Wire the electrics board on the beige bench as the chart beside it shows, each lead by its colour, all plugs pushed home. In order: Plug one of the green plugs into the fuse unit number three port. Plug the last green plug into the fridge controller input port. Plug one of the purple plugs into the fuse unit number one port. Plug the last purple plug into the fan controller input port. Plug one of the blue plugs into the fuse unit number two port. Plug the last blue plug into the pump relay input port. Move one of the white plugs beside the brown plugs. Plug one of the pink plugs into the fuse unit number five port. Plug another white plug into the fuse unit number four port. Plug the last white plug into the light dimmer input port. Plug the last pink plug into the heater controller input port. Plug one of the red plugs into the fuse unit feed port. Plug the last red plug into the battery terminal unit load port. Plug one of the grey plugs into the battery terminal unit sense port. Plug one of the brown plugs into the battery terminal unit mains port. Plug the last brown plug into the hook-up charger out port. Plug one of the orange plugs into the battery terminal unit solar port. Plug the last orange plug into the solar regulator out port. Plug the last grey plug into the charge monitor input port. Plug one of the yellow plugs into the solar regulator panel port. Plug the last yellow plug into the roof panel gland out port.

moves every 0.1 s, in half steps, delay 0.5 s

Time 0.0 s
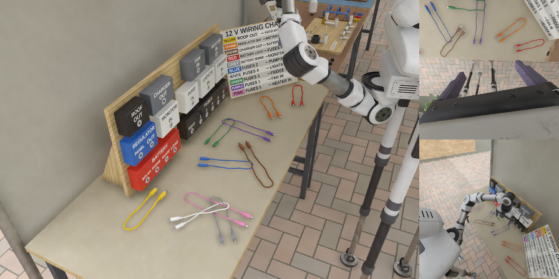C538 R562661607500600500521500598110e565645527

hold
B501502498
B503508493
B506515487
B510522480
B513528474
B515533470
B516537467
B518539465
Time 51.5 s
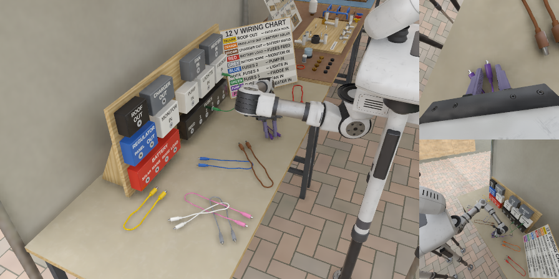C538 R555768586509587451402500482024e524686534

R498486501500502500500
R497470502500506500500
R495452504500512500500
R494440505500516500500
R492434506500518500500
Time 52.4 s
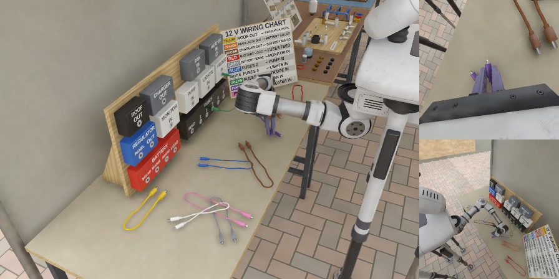C538 R554760587506587451401500488012e525680533

R486466508498530501500
R486468508497532500500
R486470508497532500500
R486470508498530501500
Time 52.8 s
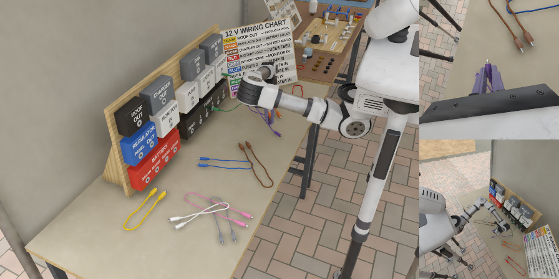C538 R552747588497586450400500506012e527673534

R489468508498530501500
R489468508497530502500
R486468508498530501500
R486468508498532501500
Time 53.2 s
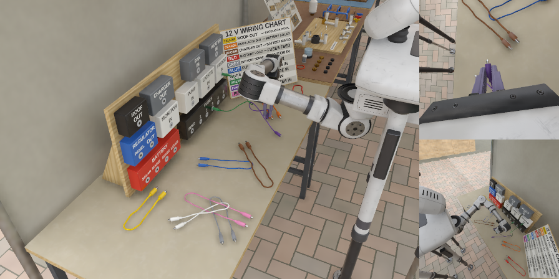C538 R549741589487586450403500526012e528670535

R488468507498532501500
R489468508498530501500
R490468507498530501500
R489468506498530501500
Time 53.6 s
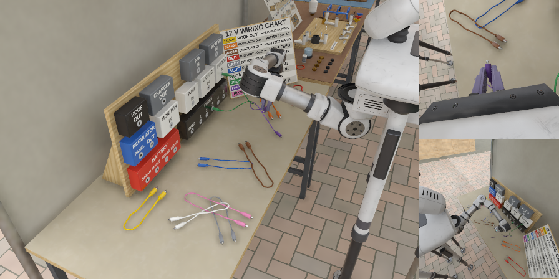C538 R546734591475585453412500547012e530666536

R488470507498530501500
R486468508500530503500
R486466508498530504500
R486458508498530504500
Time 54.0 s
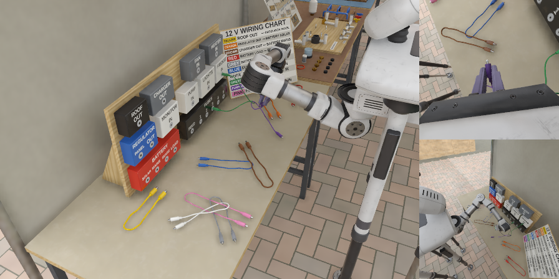C538 R544727593464584460425500566012e531662534

R486452511496530505500
R486444511495530506500
R486440511496530508500
R487440512497530510500
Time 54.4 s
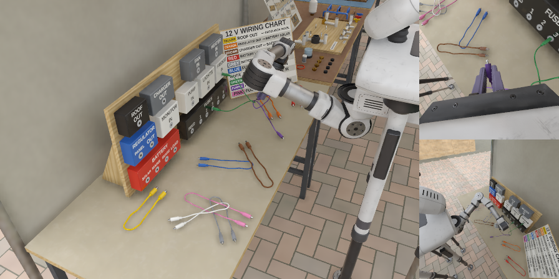C538 R541720594455583468442500582012e532658531

R487440512497530510500
R487438512497528510500
R487436512500528510500
R488438514500530510500e505488474
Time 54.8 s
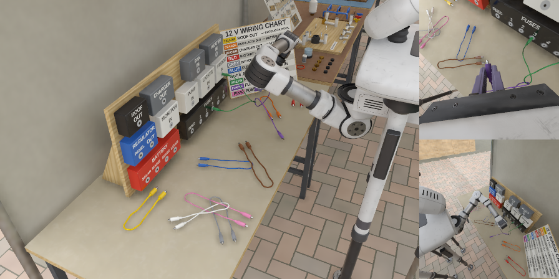C538 R538710597445581477462500593012e534653527

R488440514500530510500e493508480
R485440514500528510500e487522482
R485440514500528510500
R485438514500530510500
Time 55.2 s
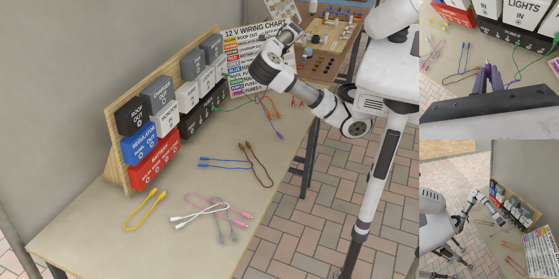C538 R535696599436576489484501599012e537648523

R486438515503530510500
R486440515503530510500
R488444514502528509500e495506476
R490452510503522508500
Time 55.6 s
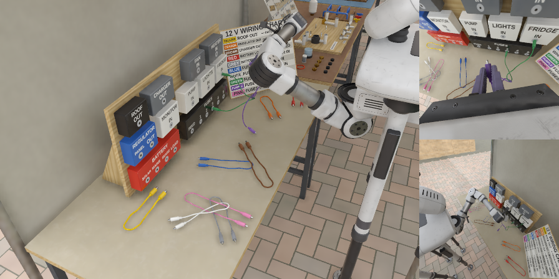C538 R532683602430572504506500600012e536649518

R493464508504516505500
R495482504502508503500
R498494501
hold
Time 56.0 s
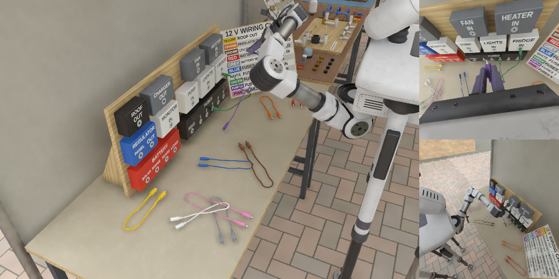C538 R529668606428566523530501595012e536649511

hold
hold
hold
hold
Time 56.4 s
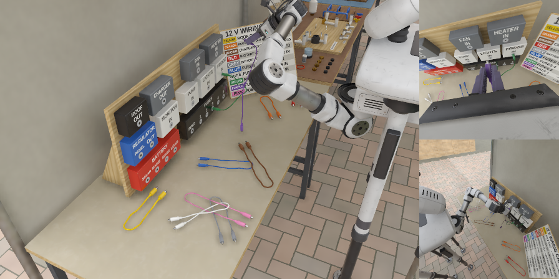C538 R528662607429563531540500592012e536649509

hold
hold
hold
hold
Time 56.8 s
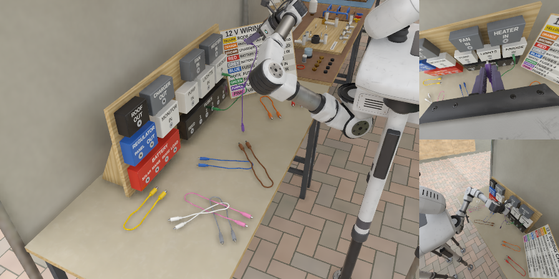C538 R528662607429563531540500592012e536649509

hold
hold
hold
hold
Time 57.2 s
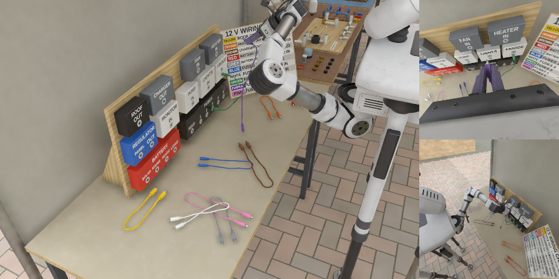C538 R528662607429563531540500592012e536649509

hold
R500496500500502500500
R500490500
R498488501501502502500
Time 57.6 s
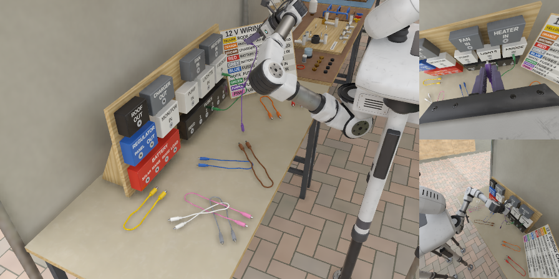C538 R528662607429563531540500592012e536649509

R498486501
R500486500500500503500
R500488500500500503500
R498488501
R497486500501502502500e498506501
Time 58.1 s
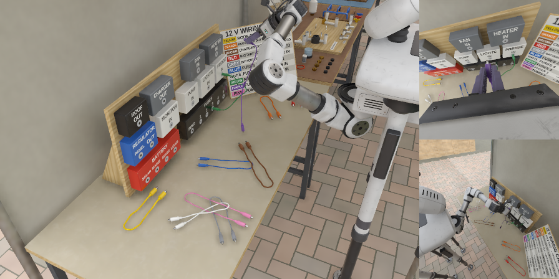C538 R528661607429563532540500591012e536649508

R500486500502502503500
R500488500e494508505
R500488500
R498488501501500502500e495508506
